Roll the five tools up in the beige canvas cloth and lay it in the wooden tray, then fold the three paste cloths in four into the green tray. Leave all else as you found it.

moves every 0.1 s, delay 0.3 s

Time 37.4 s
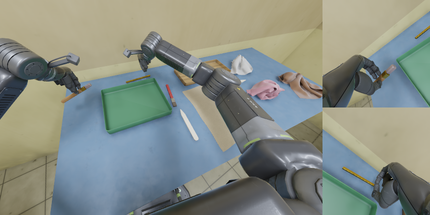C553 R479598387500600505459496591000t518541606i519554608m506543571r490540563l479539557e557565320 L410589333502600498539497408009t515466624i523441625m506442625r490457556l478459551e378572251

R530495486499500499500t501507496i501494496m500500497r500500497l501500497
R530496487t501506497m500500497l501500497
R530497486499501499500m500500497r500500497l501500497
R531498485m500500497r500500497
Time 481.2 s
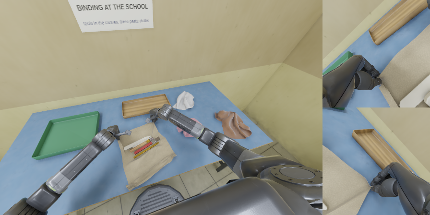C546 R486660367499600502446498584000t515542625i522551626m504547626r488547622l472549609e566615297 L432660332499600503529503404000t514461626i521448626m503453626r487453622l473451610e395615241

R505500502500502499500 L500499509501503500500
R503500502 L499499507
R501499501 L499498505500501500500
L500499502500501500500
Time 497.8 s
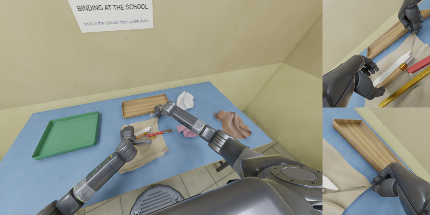C546 R493661376501600504453497588000t514542625i522551626m504547626r488547622l472549609e565613299 L454657332492596528527529408045t515484625i521423625m504423626r487423622l473421609e410624239

L483489507496502499500
L481491509495502499500
L479493510495502499500
L479495510495503499500
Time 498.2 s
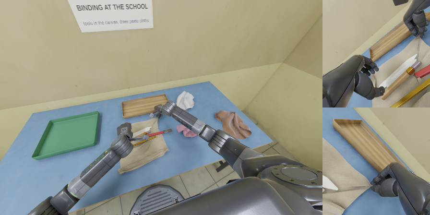C546 R493661376501600504453497588000t514542625i522551626m504547626r488547622l472549609e565613299 L451651334493596526526527407045t515484625i521423625m504423626r487423622l473421609e406622241

L479496510495503499500
L478496510494502499500
L479497510495502499500
L479499510495502499500
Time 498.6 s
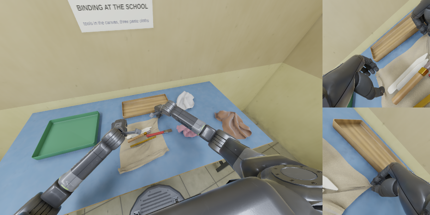C546 R493660376501600504453497588000t514542625i522551626m504547626r488547622l472549609e566613299 L443649338495598519523520405045t515484625i521423625m504423626r487423622l473421609e401618244

L479500511495502499500
L480501511494502499500
L482501510495501499500
L485501508496501499500
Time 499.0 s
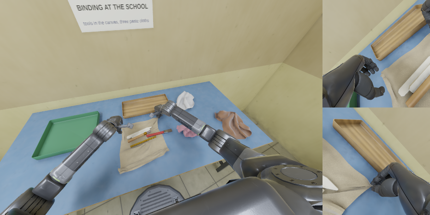C546 R493660376501600504453497588000t514542625i522551626m504547626r488547622l472549609e566613299 L434648342497599511521511403045t515484625i521423625m504423626r487423622l473421609e396612248

L489500505498501499500
L492499503498501499500
L496499501499500500500
hold
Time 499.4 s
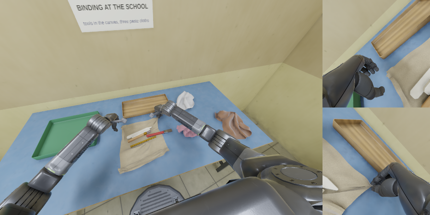C546 R493661376501600504453497588000t514542625i522551626m504547626r488547622l472549609e566613299 L427649346498600504519504402045t515484625i521423625m504423626r487423622l473421609e395609250

hold
hold
Rt501512496i498493497m500497498
Rt501505498i499499499m500503499r499506500l499505501
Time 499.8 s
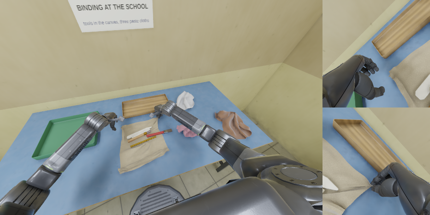C546 R493660376501600504453497588000t514542625i522551626m504547626r488547622l472549609e566613299 L425649347499600503518503402045t515484625i521423625m504423626r487423622l473421609e394609251

Rt501492500i499512502m500509500r499513500l499512502
Rt501483500i499516500m500517501r500521500l500518501
Rt501481500i499517500m500518500r500516500
Rt500487499m500512499r501511500l500510499
Rt500495499i500504499m500506499l501506499
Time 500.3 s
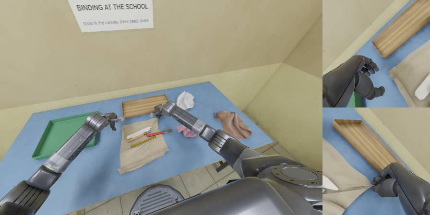C546 R493661376501600504453497588000t515540625i521557627m504553626r487555622l471557610e566613299 L426649347499600503518503402045t515484625i521423625m504423626r487423622l473421609e394609251

Rt500499500
hold
Rm500501500
hold
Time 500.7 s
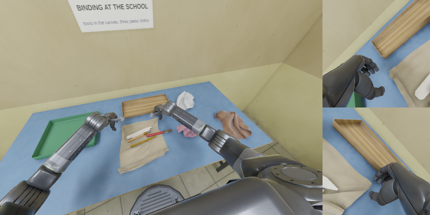C546 R493660376501600504453497588030t515524624i521569626m504568625r488569622l472570609e566613299 L426649346499600503518503402045t515484625i521423625m504423626r487423622l473421609e394609251

hold
R501494498500501500500
R501489496
R502483493500502500500
R503482489499503500500
R504484484499504500500e510499498
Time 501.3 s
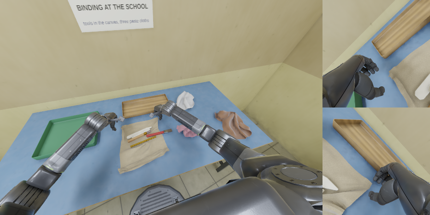C546 R493659376501600504453497588030t515524625i521569625m504569625r488569622l472571609e566613299 L426649346499600503518503402045t515484625i521423625m504423626r487423622l473421609e394609251

R505487481499504500500e511500496
R506490478498504500500
R506492476498504500500
R506496474498505501500 L500499499
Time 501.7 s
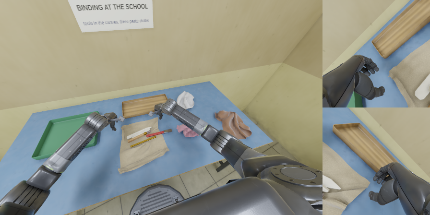C546 R495653371501600503457498590030t515524625i521569625m504569625r488569622l472571609e570613298 L426649346499600503518503402045t515484625i521423625m504423626r487423622l473421609e394609251

R505498474498505501500
R505501475498505501500
R505503475498505500500
R505506476499505500500
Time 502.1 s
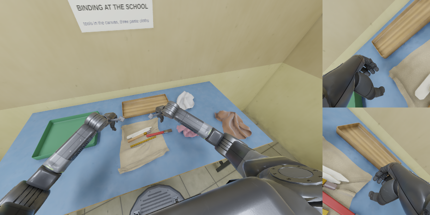C546 R497651362500600501463499593030t515524625i521569625m504569625r488569622l472571609e573616294 L425649347499600503518503402045t515484625i521423625m504423626r487423622l473421609e394609251

R505507476499505500500
R505508478499504500500
R504506481499503500500
R503504487499503500500
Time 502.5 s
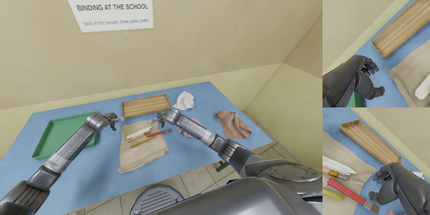C546 R499653353499600499469501595030t515524625i521569625m504569625r488569622l472571609e576619288 L425649347499600503518503402045t515484625i521423625m504423626r487423622l473421609e394609251

R502502491
R501501495
hold
hold
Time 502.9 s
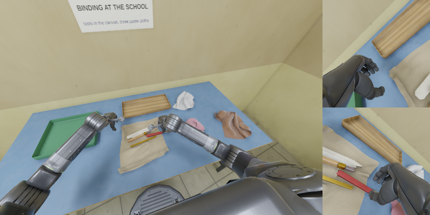C546 R500655346499600498474502597030t515524625i521569625m504569625r488569622l472571609e577620284 L425649347499600503518503402045t515484625i521423625m504423626r487423622l473421609e394609251

hold
R500501499
R500503499
R500506499
R501508499
R501510498
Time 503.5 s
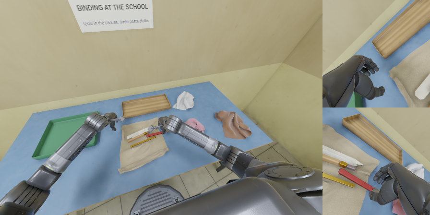C546 R500656345499600497474502597030t515524625i521569625m504569625r488569622l472571609e577621284 L425649347499600503518503402045t515484625i521423625m504423626r487423622l473421609e394609251

R500510498
R500508498
R501506498
R501504499
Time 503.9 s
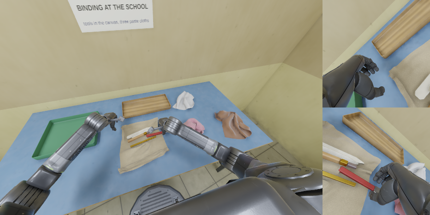C546 R500659345499600497474502597030t515524625i521569625m504569625r488569622l472571609e577621283 L425649347499600503518503402045t515484625i521423625m504423626r487423622l473421609e394609251

R501503499
hold
hold
hold
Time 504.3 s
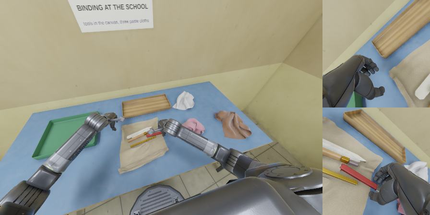C546 R500663345499600497474502597030t515524625i521569625m504569625r488569622l472571609e577622282 L425649347499600503518503402045t515484625i521423625m504423626r487423622l473421609e394609251

Rt500506500i500496500m500495500r500495500l500495500
hold
Rt500506500i500496500m500495500r500494500l500495500
Rt500505500i500495500m500495500r500494500l500495500
Rt500505500m500495500r500494500l500495500
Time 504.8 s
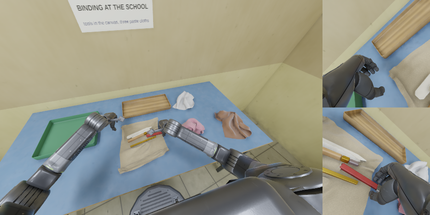C546 R501663345499600497474502597026t515526625i521567625m504567625r488567622l472569609e577622281 L425649347499600503518503402045t515484625i521423625m504423626r487423622l473421609e394609251

Rt500506500i500495500m500495500r500494500l500495500
Rt500501499i500495500m500495500r500499500l500495500
Ri500495500m500500499l500495500
Ri500495500m500501500r500501499l500495500
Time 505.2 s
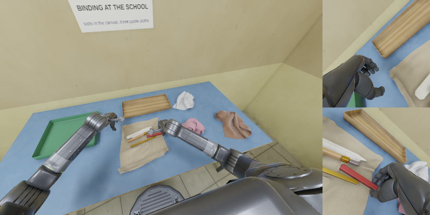C546 R501663345499600497474502597016t515531625i521561625m504561626r488560622l472562609e577622282 L425649347499600503518503402045t515484625i521423625m504423626r487423622l473421609e394609251

Rt500512498i500498499m500498499r500498499
Rt501520495i500495498m500495499
Rt502525492i500492496m500493498
Ri499490496m500493497r500497499
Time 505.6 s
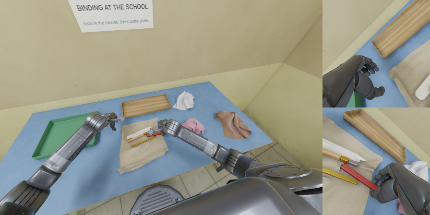C546 R501663345499600497474502597014t515530625i521558626m504561625r488560622l472556609e578622282 L425649347499600503518503402045t515484625i521423625m504423626r487423622l473421609e394609251

Ri499488496m500492497
Rt501521493i499488496
hold
hold
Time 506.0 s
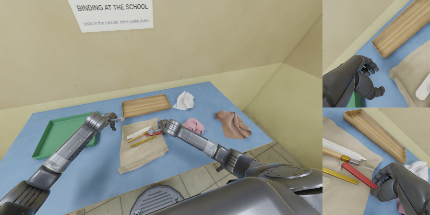C546 R501663345499600497474502597011t516534625i520560626m504560625r487559622l472556609e578622282 L425649347499600503518503402045t515484625i521423625m504423626r487423622l473421609e394609251

hold
R502499500
R505499501
R507499502
R508498502
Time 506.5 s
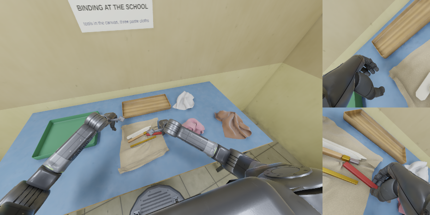C546 R501663345499600497474502597011t516533625i520560626m503560626r487559621l472556609e578622282 L425649347499600503518503402045t515484625i521423625m504423626r487423622l473421609e394609251

R508498502
R507498502
R505499501
R504498500
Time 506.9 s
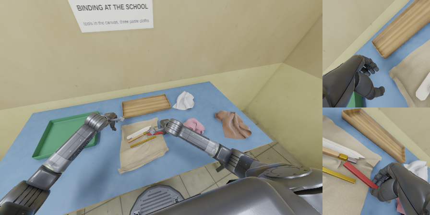C546 R503663346499600497474502597011t516533625i520560626m503560626r487559621l472556609e580621281 L425649347499600503518503402045t515484625i521423625m504423626r487423622l473421609e394609251

hold
hold
hold
R499495499
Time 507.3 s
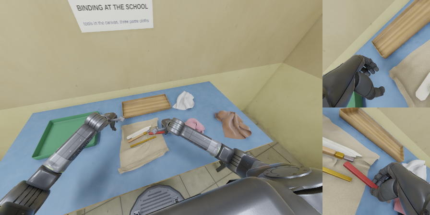C546 R505662346499600497474502597011t516533625i520560626m503560626r487558621l472556609e581620281 L425649347499600503518503402045t515484625i521423625m504423626r487423622l473421609e394609251

R499490499501499501500
R497485500501498501500e503495506
R497484500501497500500
R493484499501496500500
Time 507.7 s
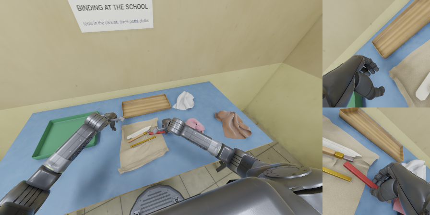C546 R505661346499600497474502597011t516533625i520560626m503560626r487558621l472556609e581620281 L425649347499600503518503402045t515484625i521423625m504423626r487423622l473421609e394609251

R490486498502495500500
R485489497502494501500
R483491497502494501500
R481494497502494500500
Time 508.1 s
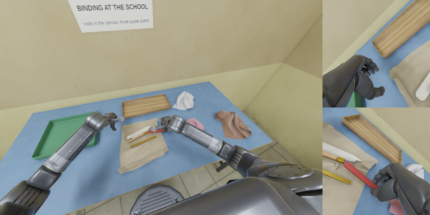C546 R502655346499600499469500595011t516533625i520560626m503560626r487558621l472556609e581619284 L425649347499600503518503402045t515484625i521423625m504423626r487423622l473421609e394609251

R480495497502494500500
R479495497502493500500
R479495498502493501500
R480496497502493501500
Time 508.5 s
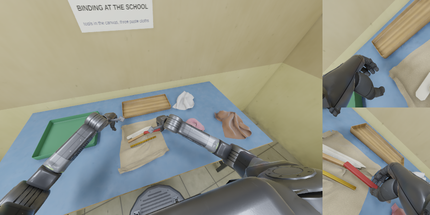C546 R495653345498600502461498592011t516533625i520560626m503560626r487558621l472556609e577619286 L425649347499600503518503402045t515484625i521423625m504423626r487423622l473421609e394609251

R480497497502494500500
R480498496503494500500
R479500496503494500500
R480501496502494501500
